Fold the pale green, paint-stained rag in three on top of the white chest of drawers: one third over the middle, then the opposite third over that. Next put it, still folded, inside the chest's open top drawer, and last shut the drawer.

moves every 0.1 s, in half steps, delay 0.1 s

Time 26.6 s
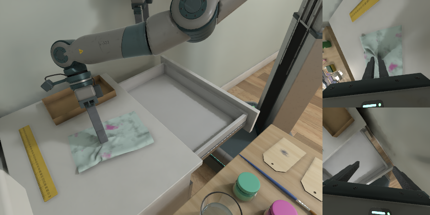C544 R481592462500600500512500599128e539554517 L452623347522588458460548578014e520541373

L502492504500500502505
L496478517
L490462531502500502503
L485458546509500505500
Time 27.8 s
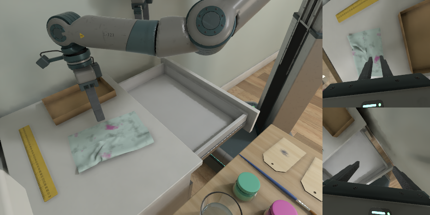C544 R481592462500600500512500599128e539554517 L448613364507599485455517588028e528546363

L499488522515500508503
hold
hold
hold
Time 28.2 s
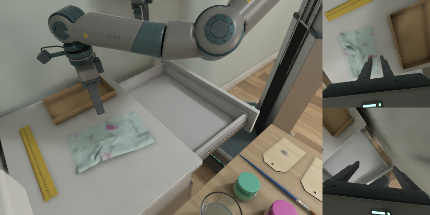C544 R481592462500600500512500599128e539554517 L447611369501600496455504589031e531548361

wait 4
L500498502
hold
hold
hold
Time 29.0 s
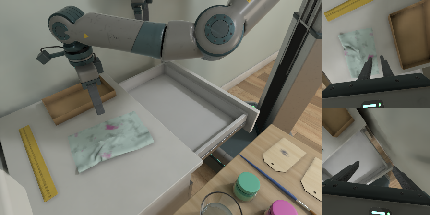C544 R481592462500600500512500599128e539554517 L447611369501600497454504589031e531548361

L501530496500500500497
L503560490
L504576487500500498500
L503568492
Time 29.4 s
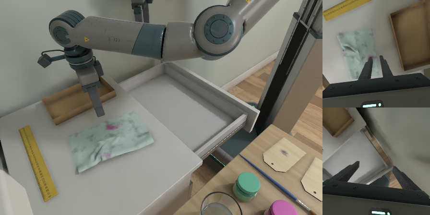C544 R481592462500600500512500599128e539554517 L447615369502600497454504589028e531548362

L502554498
L502542500498500502493
L504526500
L506512499500500500493
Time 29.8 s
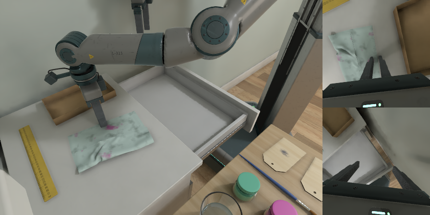C544 R481592462500600500512500599128e539554517 L446626367502600497455504589021e530550365

L506508499500500500500
L506508499500500500493
L506508497500500500493
hold
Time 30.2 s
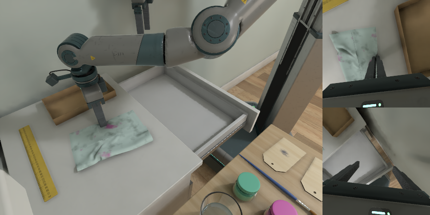C544 R481592462500600500512500599128e539554517 L447627367502600496455504589005e530550365

hold
L506508499
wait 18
L506508499500500498495
hold
